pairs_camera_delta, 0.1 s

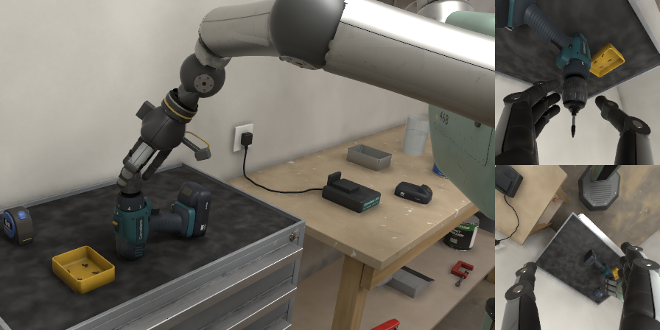R 90 -241 1041, -9 93 36, 3 36 -93, 126, tips 0 -75 145, 23 74 147, 0 74 147, -23 74 147. L -215 15 941, -60 71 37, -17 34 -93, 54, tips 0 37 145, 23 -35 147, 0 -35 147, -23 -35 146. Camera 559, 9 -93 -36

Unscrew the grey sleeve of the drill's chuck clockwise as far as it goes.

R: position x=+0 y=+0 z=+0 rotation rx=+0.0 ry=+0.0 rz=+0.1 | L: position x=+0 y=+1 z=+3 rotation rx=-0.1 ry=+0.1 rz=+0.0 grip=-4 thumb thumb_x=+0 thumb_y=-3 thumb_z=+0 index index_x=+0 index_y=+3 index_z=+0 middle middle_x=+0 middle_y=+3 middle_z=+0 ring ring_x=+0 ring_y=+3 ring_z=+0
